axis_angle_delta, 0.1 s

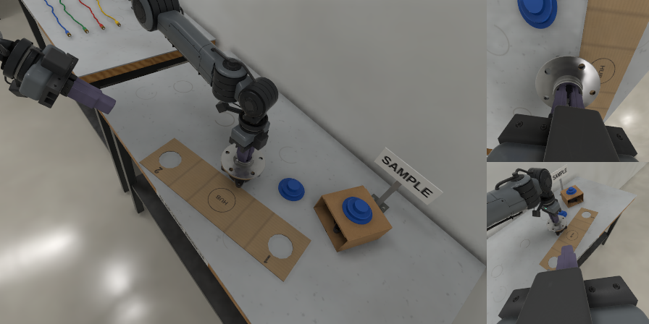R 482 137 313, 32 76 -57, 92 -39 0, 0. L 533 439 104, 0 0 -100, 40 -92 0, 11. Base. Camera 954 156 710, -52 35 -78, 40 91 14

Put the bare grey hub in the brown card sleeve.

right position: 0.4 0.3 0.5; rotation: 0.21 -0.09 0.97 3.1
left position: 3.0 -3.6 1.0; rotation: 0.07 -0.99 -0.11 0.3; gripper: 2.2
base: 0.0 0.0 0.0
